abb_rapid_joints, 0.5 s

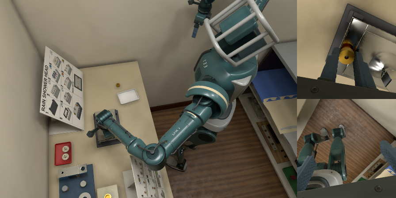R joints 13 143 12 138 146 -70 37, 249 -251 347, 0 0 -100, 0 -100 0, 110. L joints 67 76 -82 94 84 -76 69, 423 451 82, 1 0 -100, 77 -64 1, 24. Torso joints 460. Base. Camera 90 779 1195, 19 -48 -85, -89 -46 6
T_ROB_R: MoveAbsJ [13.3,142.6,12.1,137.9,145.7,-70.1,36.7], vmax, fine, tool0;
T_ROB_R: g_MoveTo 110.0;
T_ROB_L: MoveAbsJ [67.5,76.0,-81.9,94.0,83.6,-76.1,68.7], vmax, fine, tool0;
T_ROB_L: g_MoveTo 24.5;
Set_torso [460.3];
Set_base [0.0,0.0,0.0];

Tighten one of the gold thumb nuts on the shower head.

T_ROB_R: MoveAbsJ [13.1,142.5,11.9,138.2,145.4,-69.7,36.9], vmax, fine, tool0;
T_ROB_L: MoveAbsJ [67.5,75.8,-82.3,93.9,83.4,-75.9,6.8], vmax, fine, tool0;
T_ROB_L: g_MoveTo 16.6;
Set_torso [462.4];
Set_base [-0.1,0.0,0.0];
